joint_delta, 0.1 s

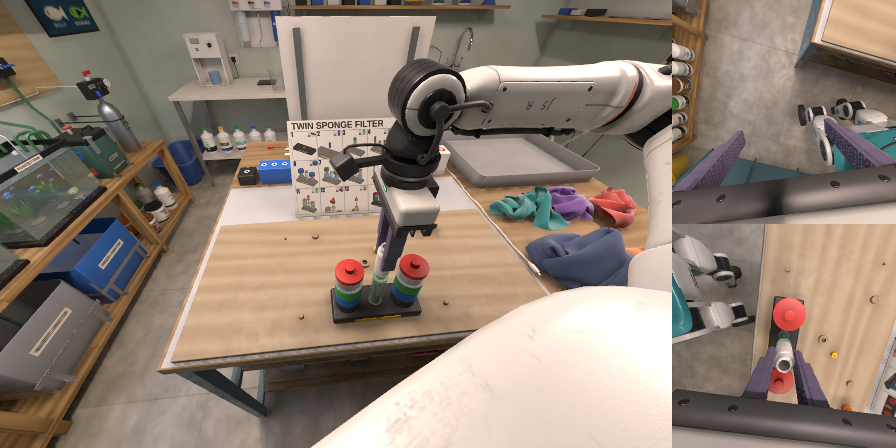R joints 117 64 -102 132 -73 91 0, 324 -241 1046, 0 0 -100, 92 -39 0, 29. L joints 28 101 9 137 -54 106 -130, 231 335 1129, 0 0 -100, 0 -100 0, 128. Torso joints 402. Base. Head -29 44. Camera 142 -39 1375, 63 -34 -70, -48 -88 0

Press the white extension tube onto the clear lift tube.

R498501499501498498500490 L501499500500500500500500 B500500500
